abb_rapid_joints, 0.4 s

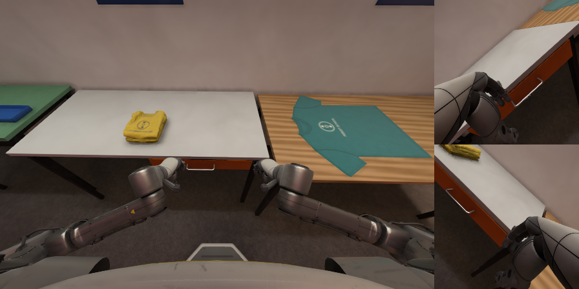R joints 12 51 -53 141 6 -80 61, 435 -191 902, 0 0 -100, 98 21 0, 48, tips 13 19 134, 25 83 136, 7 83 135, -12 83 132. L joints 9 44 -52 138 -1 -80 58, 450 173 899, 8 -2 -100, -98 18 -8, 53, tips 13 -16 134, 25 -85 135, 6 -86 136, -11 -86 131. Torso joints 807. Base. Head 0 50. Camera 130 0 1501, 64 0 -77, 0 -100 0
T_ROB_R: MoveAbsJ [12.0,50.9,-53.4,140.5,6.4,-80.5,60.7], vmax, fine, tool0;
T_ROB_R: g_MoveTo 48.3;
T_ROB_R: Set_thumb [13.3,18.5,134.1];
T_ROB_R: Set_index [25.1,82.9,135.6];
T_ROB_R: Set_middle [6.7,83.1,135.4];
T_ROB_R: Set_ring [-11.7,83.5,131.6];
T_ROB_L: MoveAbsJ [9.3,44.3,-51.9,137.6,-1.2,-79.9,58.0], vmax, fine, tool0;
T_ROB_L: g_MoveTo 53.0;
T_ROB_L: Set_thumb [13.0,-16.3,133.9];
T_ROB_L: Set_index [25.0,-85.5,135.3];
T_ROB_L: Set_middle [6.5,-85.6,135.5];
T_ROB_L: Set_ring [-11.4,-86.1,131.3];
Set_torso [807.0];
Set_base [0.0,0.0,0.0];
Set_head [0.1,50.1];

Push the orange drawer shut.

T_ROB_R: g_MoveTo 48.6;
T_ROB_R: Set_thumb [13.6,18.8,134.1];
T_ROB_R: Set_index [25.0,83.0,135.6];
T_ROB_R: Set_middle [6.7,82.8,135.3];
T_ROB_R: Set_ring [-11.7,83.3,131.6];
T_ROB_L: MoveAbsJ [11.0,47.5,-49.9,140.7,7.2,-83.2,56.6], vmax, fine, tool0;
T_ROB_L: g_MoveTo 55.9;
T_ROB_L: Set_thumb [13.0,-14.6,133.9];
T_ROB_L: Set_index [25.0,-86.7,135.3];
T_ROB_L: Set_middle [6.5,-86.8,135.5];
T_ROB_L: Set_ring [-11.4,-87.3,131.3];
